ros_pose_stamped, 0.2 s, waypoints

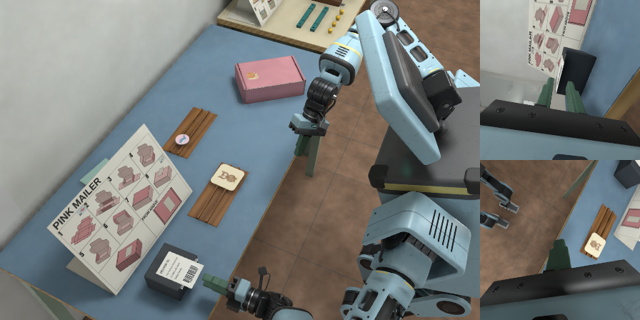R 423 -43 978, 9 45 -89, 69 62 38, 0. L 503 425 874, 100 3 0, 0 0 -100, 25. Base. Camera 188 861 2041, 28 -57 -77, -90 -44 0
right_pose: {position: {x: 0.4231, y: -0.0430, z: 0.9783}, orientation: {x: -0.372, y: -0.898, z: -0.230, w: 0.043}}
right_gripper: {position: 0.0000}
left_pose: {position: {x: 0.5031, y: 0.4249, z: 0.8742}, orientation: {x: -0.507, y: 0.492, z: -0.491, w: 0.509}}
left_gripper: {position: 0.0250}
base: {forward: 0.0000, left: 0.0000, turn_left: 0.000}

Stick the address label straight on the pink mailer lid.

right_pose: {position: {x: 0.4232, y: -0.0430, z: 0.9781}, orientation: {x: -0.372, y: -0.898, z: -0.230, w: 0.043}}
left_pose: {position: {x: 0.5152, y: 0.4252, z: 0.8752}, orientation: {x: -0.508, y: 0.492, z: -0.491, w: 0.509}}
